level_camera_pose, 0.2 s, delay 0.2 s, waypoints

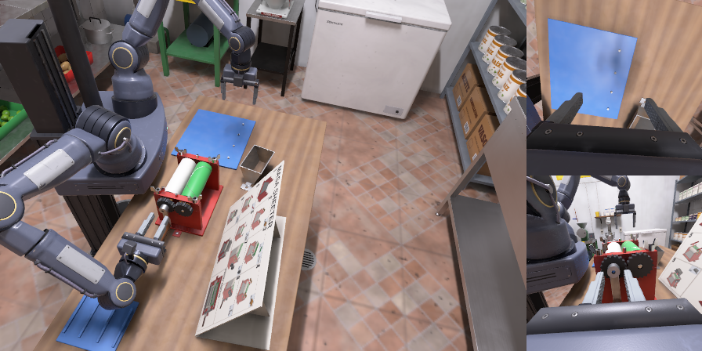R -228 816 561, 23 0 97, 97 0 -23, 32. L -27 745 1065, 0 100 0, 99 0 -13, 103. Base. Camera 933, 6 73 68, 100 -8 0
R443704390523500597597500477032 L493686516500600500599500487103 B500500500

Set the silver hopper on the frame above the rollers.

R443702386523502597597500477045 L501689501500600500597500476103
